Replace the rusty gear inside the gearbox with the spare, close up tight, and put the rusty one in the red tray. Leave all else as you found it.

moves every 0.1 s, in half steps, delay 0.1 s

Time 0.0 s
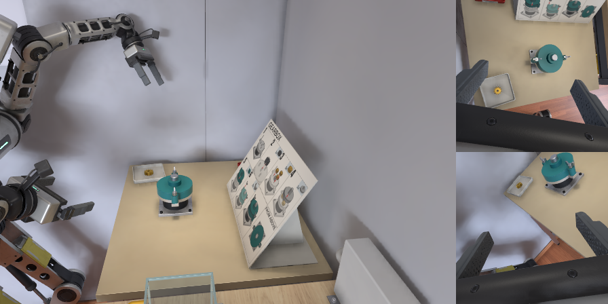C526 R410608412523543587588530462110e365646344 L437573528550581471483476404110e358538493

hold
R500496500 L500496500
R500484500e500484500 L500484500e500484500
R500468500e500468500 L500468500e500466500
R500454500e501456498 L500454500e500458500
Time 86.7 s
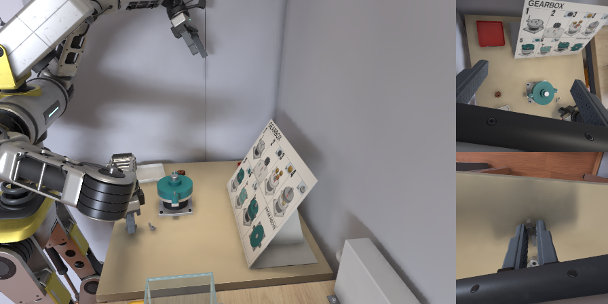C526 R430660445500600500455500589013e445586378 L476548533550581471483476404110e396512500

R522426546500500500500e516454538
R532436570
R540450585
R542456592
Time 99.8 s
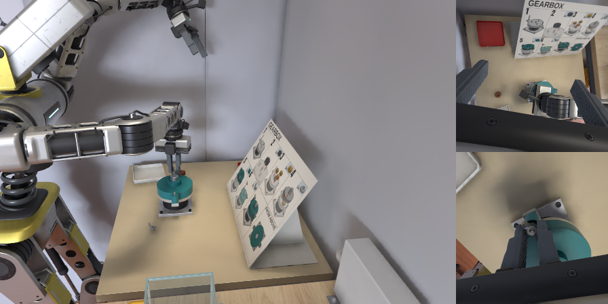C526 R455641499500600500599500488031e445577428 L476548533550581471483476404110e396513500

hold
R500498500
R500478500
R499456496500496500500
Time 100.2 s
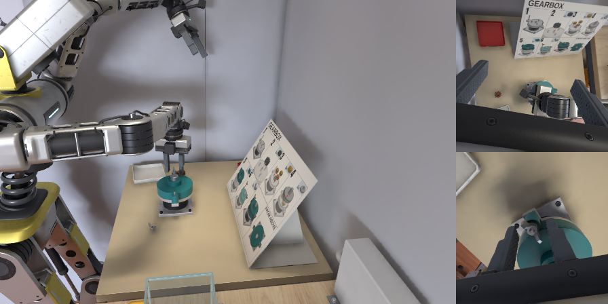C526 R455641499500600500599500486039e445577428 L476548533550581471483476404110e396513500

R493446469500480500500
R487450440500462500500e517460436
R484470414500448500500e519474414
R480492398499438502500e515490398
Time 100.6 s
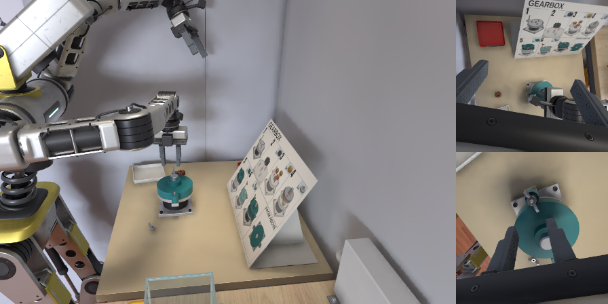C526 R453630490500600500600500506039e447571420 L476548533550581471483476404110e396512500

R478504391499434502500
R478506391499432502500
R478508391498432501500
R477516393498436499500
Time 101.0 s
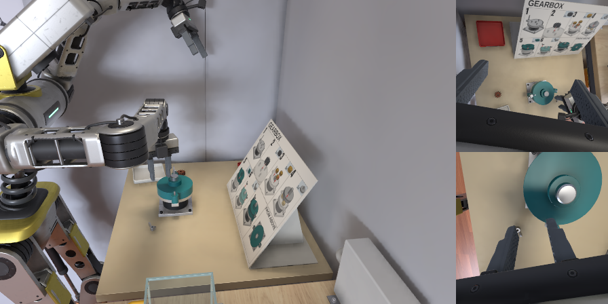C526 R448630467500600500585500552039e450569397 L476548533550581471483476404110e396512500

R482544413499448502500
R487574438499462502500
R493594467498478501500
R498596487
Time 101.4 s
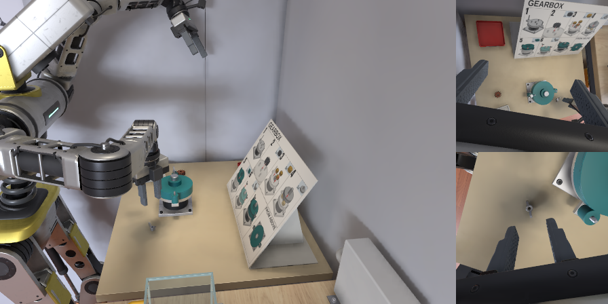C526 R445642450500600500562500578039e446574379 L476548533550581471483476404110e396512500

R499578498
R498554499
R500528500
hold
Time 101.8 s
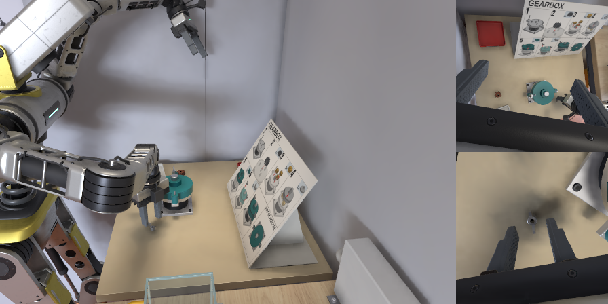C526 R445657449499600499561501579039e446583380 L476548533550581471483476404110e396512500

hold
hold
R500512500502502499492
R500526500502504499500
R500530500
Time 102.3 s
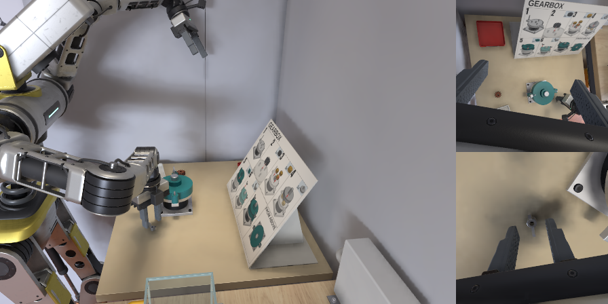C526 R445659449500600500562500578030e446584380 L476548533550581471483476404110e396512500

R499524502
R499514502
R500506500
hold
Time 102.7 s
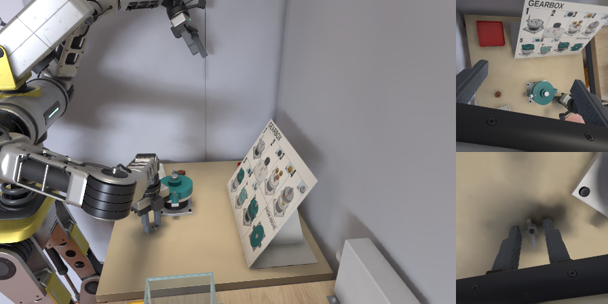C526 R445663450500600500563500578031e446587380 L476548533550581471483476404110e396512500

hold
R500500500500500500470
hold
hold
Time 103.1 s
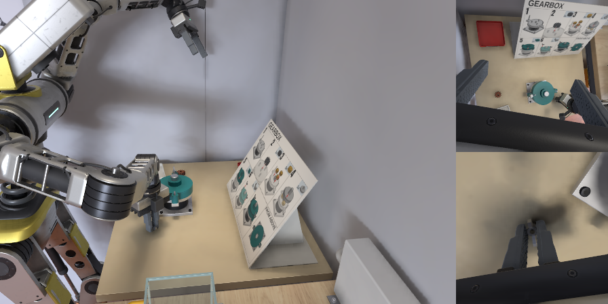C526 R445663449500600500563500578013e446587380 L476548533550581471483476404110e396512500

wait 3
R500478500e502480499
R500452500
R508428509
R518414518
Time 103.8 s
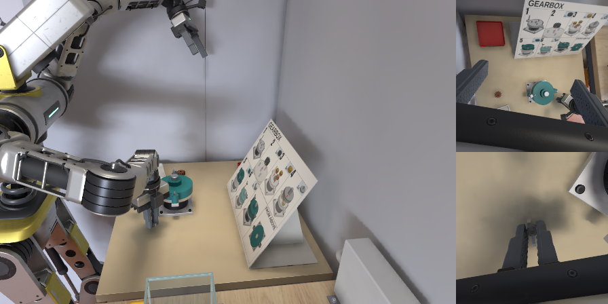C526 R445658449500600501563499578013e446584380 L476548533550581471483476404110e396512500

R535416537
R549426552
R556434558
R554446556
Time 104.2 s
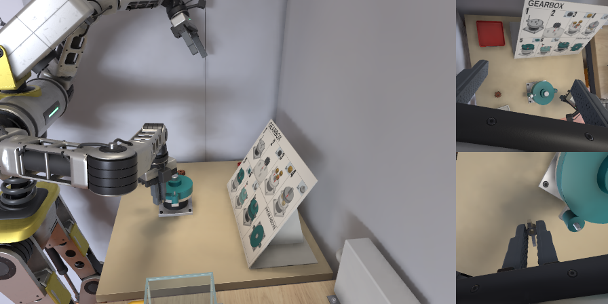C526 R452641457500600500563500578013e448575385 L476548533550581471483476404110e396512500

R535484537
R516518517
R505522504
hold
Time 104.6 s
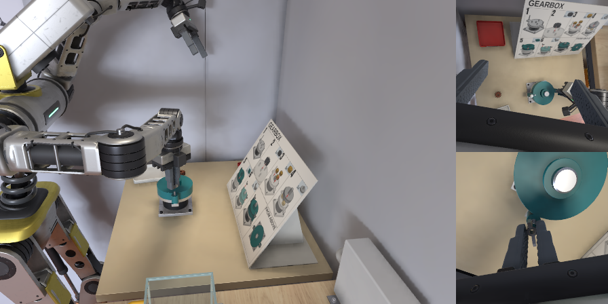C526 R460636465500600500563500578013e450574394 L476548533550581471483476404110e396512500

R500502500
hold
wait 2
R501502498
R501506498
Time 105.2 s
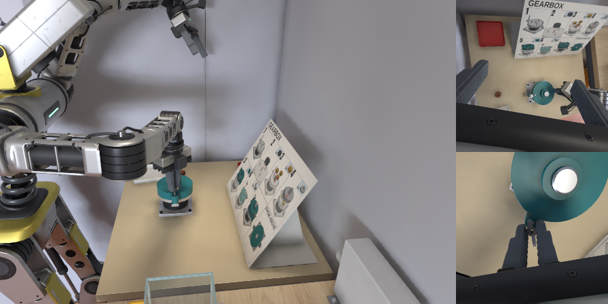C526 R460638465500600500563500578013e450574394 L476548533550581471483476404110e396512500

R500510500498500499500
R500512500
R500512500
R500512500
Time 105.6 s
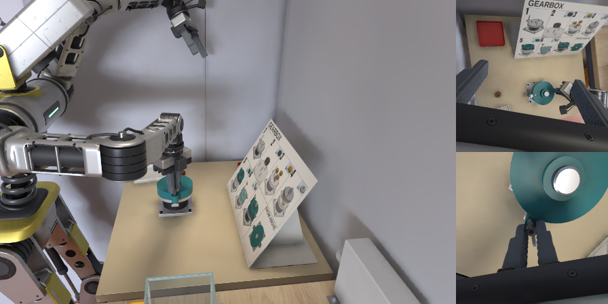C526 R460639465500600500563500578013e450575394 L476548533550581471483476404110e396512500

R500508500500510500500
R500504500500532500500
R500504500500554500500
R500504500500572500500
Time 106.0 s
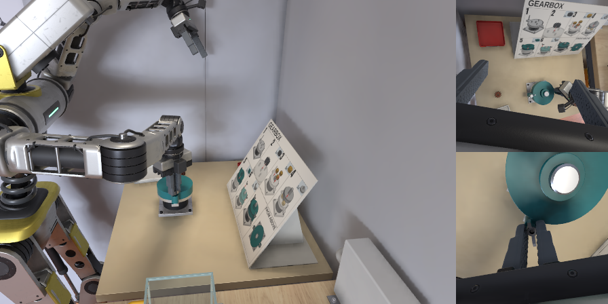C526 R460641465500600500570500571013e450576394 L475548533550581471483476404110e396512500

R500504500500580500500
R500504500500576500500
R500504500500558500500e502494501
R500504500500530500500
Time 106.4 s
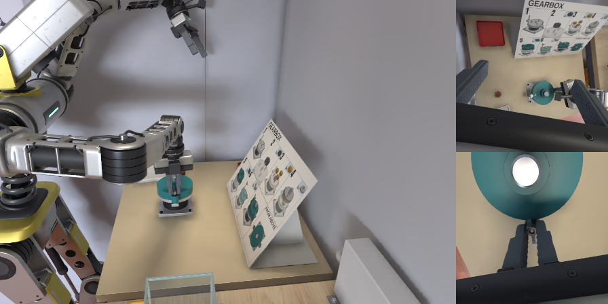C526 R460641465500600500597500524013e450576395 L475548533550581471483476404110e396512500

R500504500500510500500
hold
hold
R500500500
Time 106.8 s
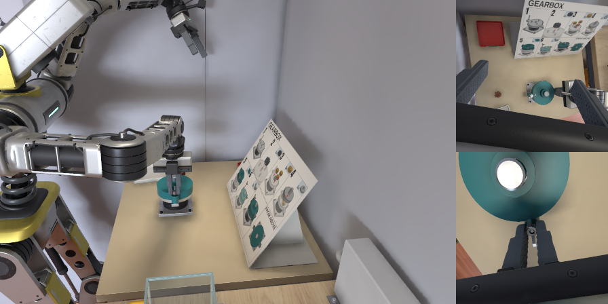C526 R460641465500600499599500511013e450575395 L476548533550581471483476404110e396512500

hold
hold
hold
R500500500500500500531
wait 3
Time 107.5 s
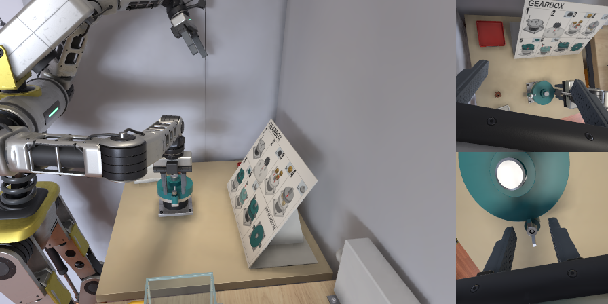C526 R460641465500600499599500511044e450575395 L476548533550581471483476404110e396512500

R498500499
R490496499
R483494493
R484494477500498500500
R485498464
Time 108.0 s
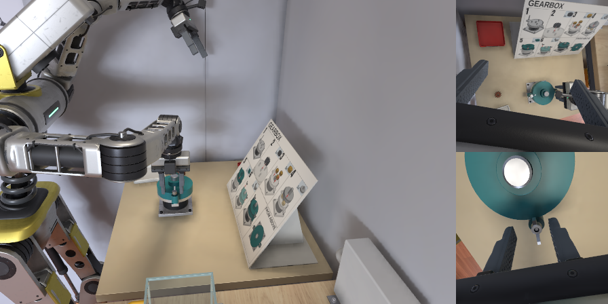C526 R458640465500600500599500511044e450575394 L476548533550581471483476404110e396512500

R480500469500496500500
R472500483500496500500
R466500502499496502500
R467502521499496502500
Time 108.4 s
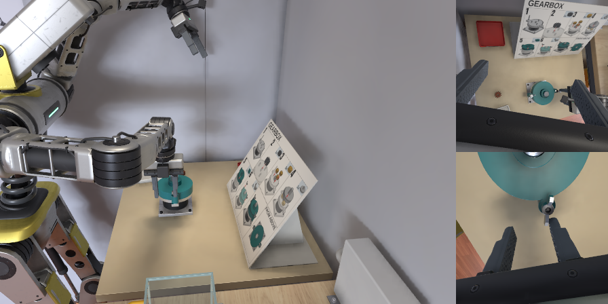C526 R454640459501600500599499513045e449575387 L476548533550581471483476404110e396512500

R479502537500496500500
R491500543500496500500
R506500543
R521500533500496500500
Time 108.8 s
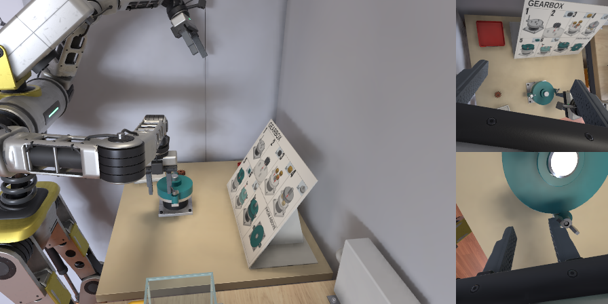C526 R449640465500600499599500516044e450575394 L476548533550581471483476404110e396512500

R531500515500494500500
R534500498
R533500479502496499500
R527500464
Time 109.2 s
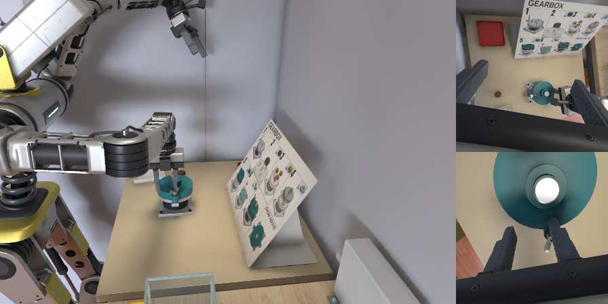C526 R454640469499600499598501519044e450575398 L475548533550581471483476404110e396512500

R514500454501496498500
R498500451498496499500
R482500463500496500500
R472500481
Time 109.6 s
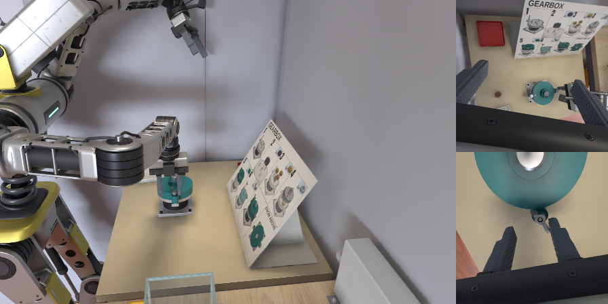C526 R457640460500600500598500522044e449575389 L476548533550581471483476404110e396512500

R466502501500496500500
R465502519
R473500534499496502500
R485500544499496502500
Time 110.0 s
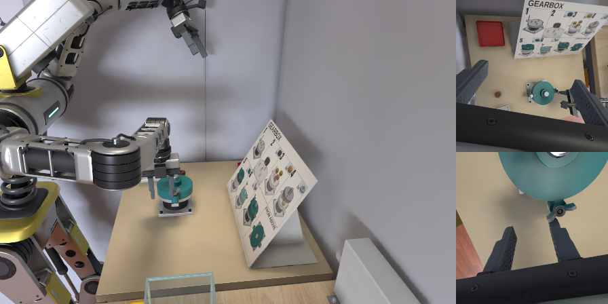C526 R451640459501600500597499524044e449575388 L476548533550581471483476404110e396512500

R502500544499496502500
R516500536500496500500
R530500519500496500500
R535500500502496499500
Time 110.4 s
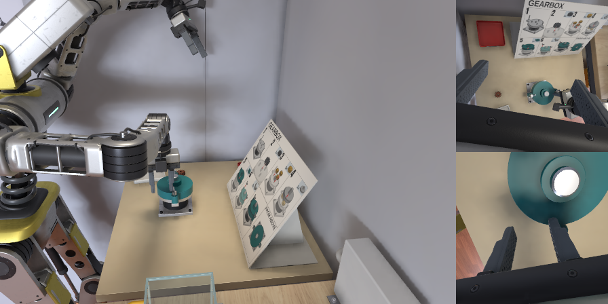C526 R451640468500600499596501527044e450576396 L475548533550581471483476404110e396512500

R537500482502496499500
R529500467500496500500
R515500456500496500500
R502500452499496498500
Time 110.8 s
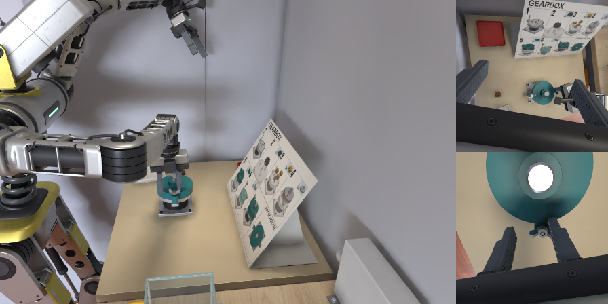C526 R457640465499600500595501530044e450576394 L475548533550581471483476404110e396512500

R486500463500496500500
R473500478500496500500e495492476
R465502498
R464500515499496502500
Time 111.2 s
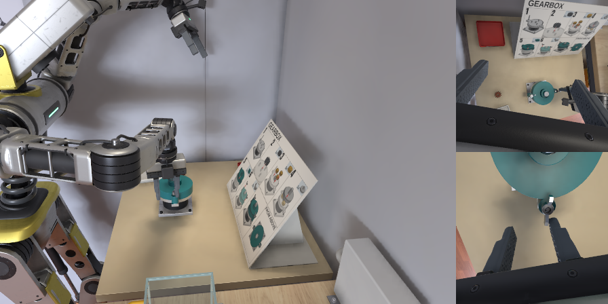C526 R455640457500600500594500533045e448575386 L476548533550581471483476404110e396512500

R472500531499496502500
R484500541500496500500
R495500544500496500500
R512500537500496500500
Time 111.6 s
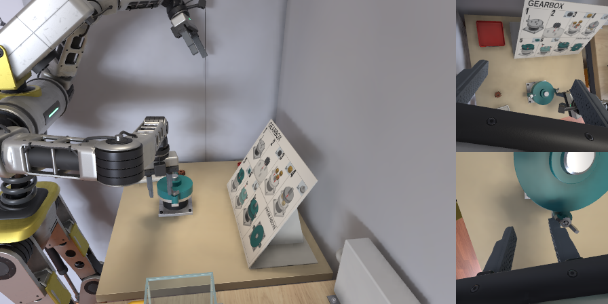C526 R450640462500600499594500535044e449575391 L476548533550581471483476404110e396512500

R527500522502496501500
R536500504502496501500
R539500487501496498500
R534500470501496498500
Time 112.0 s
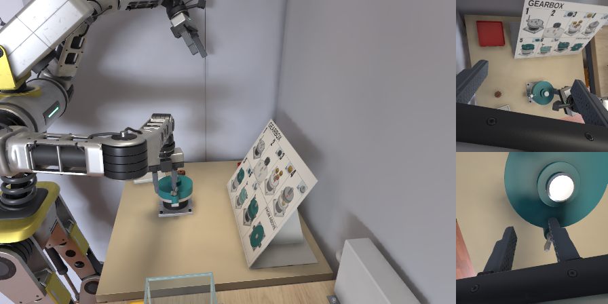C526 R454640467499600500593501537044e450576396 L475548533550581471483476404110e396512500

R521500456500496500500
R506500452500496500500
R488500463500496500500
R476500476500496500500
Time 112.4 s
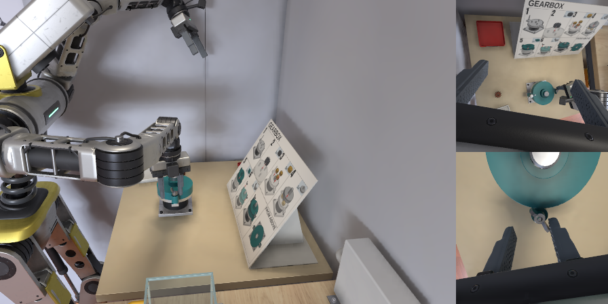C526 R458640460500600500591500540044e449576389 L476548533550581471483476404110e396512500

R466500494
R464500510500496500500
R467500528
R478500539499496502500
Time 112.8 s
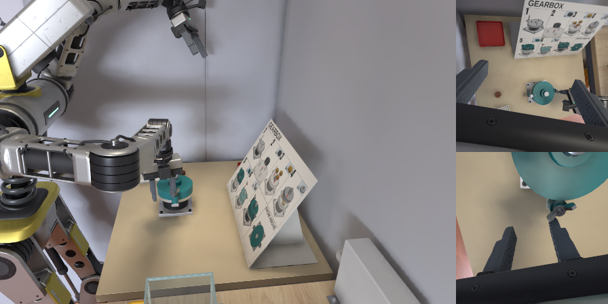C526 R452640458500600500590500543044e448575386 L476548533550581471483476404110e396512500

R493500544499496502500
R510500538500496500500
R526500524500496500500
R535500508502496501500
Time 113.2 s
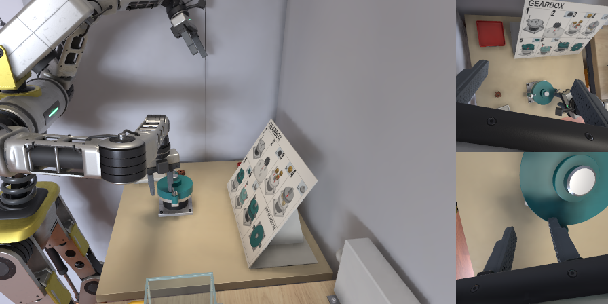C526 R451641466500600499589500545044e450576394 L475548533550581471483476404110e396512500

R538500490502496499500
R537502480501496498500
R531504488
R522506496
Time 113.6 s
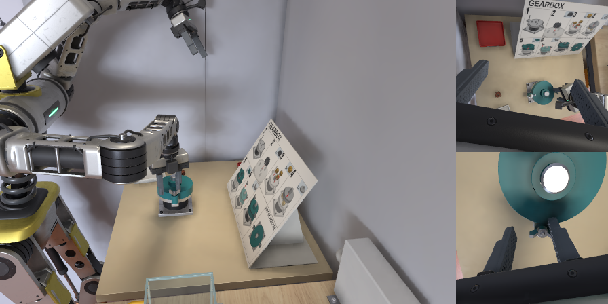C526 R457640465500600500588500548044e450576394 L475548533550581471483476404110e396512500

hold
R502502501
hold
hold
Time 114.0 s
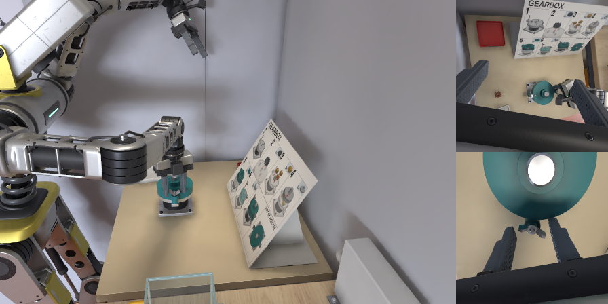C526 R460641465500600500588500548044e450577394 L476548533550581471483476404110e396512500

R500500500500500500460
R500500500500500500460
R500500500500500500468
hold
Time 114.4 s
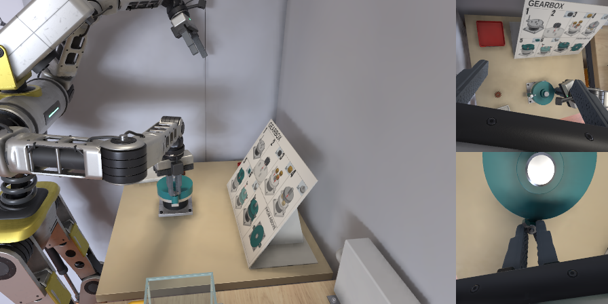C526 R460641465500600499588500548013e450577394 L476548533550581471483476404110e396512500

R499500502500510500500
R499500502500540500500
R499500502500570500500e501492498
R499500502501592498500
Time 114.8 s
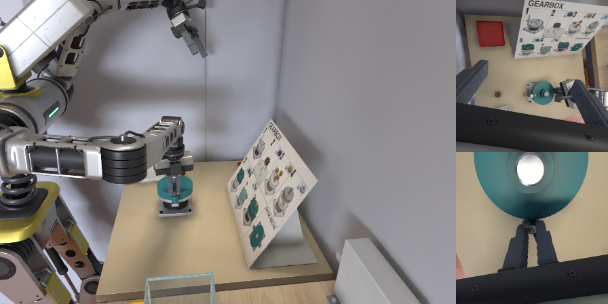C526 R460641465500600499595501530013e450577394 L476548533550581471483476404110e396512500

R499500502501604498500
R499500502502608499500
R501500502502606499500
R501500502502596501500
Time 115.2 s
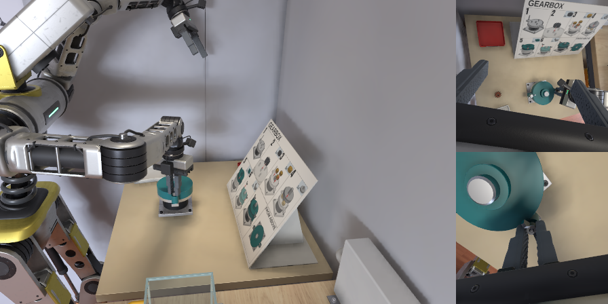C526 R460641465500600500591500458013e450576394 L476548533550581471483476404110e396512500

R501500502500582500500
R501500502501566498500
R501500502501548498500
R501500502500528500500
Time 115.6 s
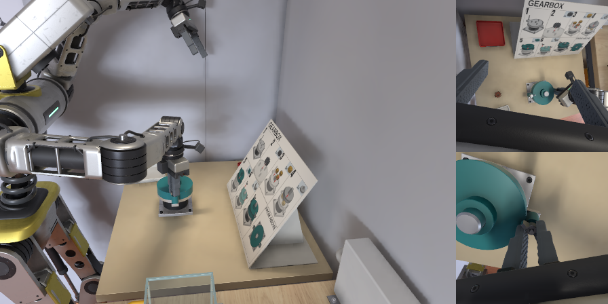C526 R460641465500600500559500419014e450576394 L476548533550581471483476404110e396512500

hold
R501500502501510498500
hold
hold
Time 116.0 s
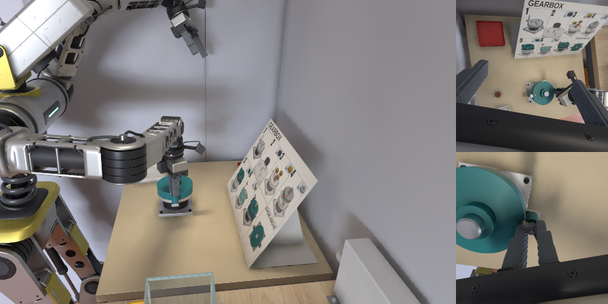C526 R460641465500600500554500416014e450576394 L476548533550581471483476404110e396512500

R500500500500500500500
hold
hold
hold
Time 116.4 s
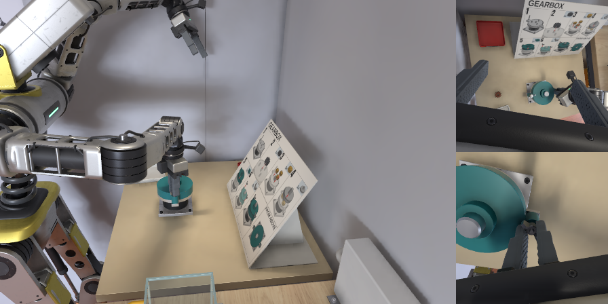C526 R460641465500600500556500417013e450576394 L476548533550581471483476404110e396512500

R500500500500504500525 L500500500500500500460
L500500500500500500460
L500500500500500500460
L500500500500500500475
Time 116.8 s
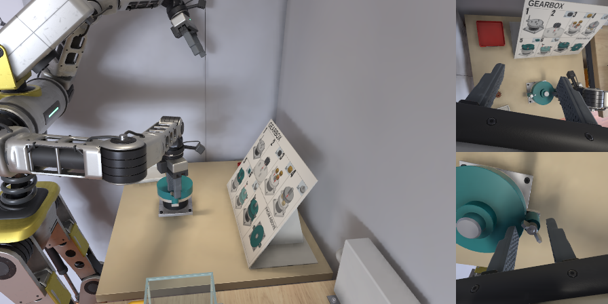C526 R460641465500600500555500416038e450577394 L476548533550581471483476404055e396512500

hold
hold
R500498500500502500500
R499484502500506500500
R502466501501506498500
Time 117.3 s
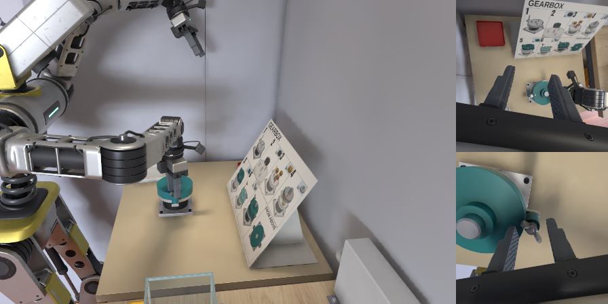C526 R460641465500600500554500416038e450576394 L476548533550581471483476404045e396512500

R500450492504502495500
R500442477509500492500
R500450456513500483500
R501462442518500476500
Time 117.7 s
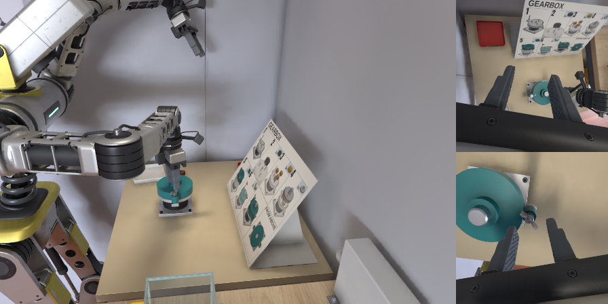C526 R460632463504600503551501414038e449572390 L476548533550581471483476404045e396512500

R500470437520500475500
R501472442519500477500
R500480456514500481500
R500486471508500488500
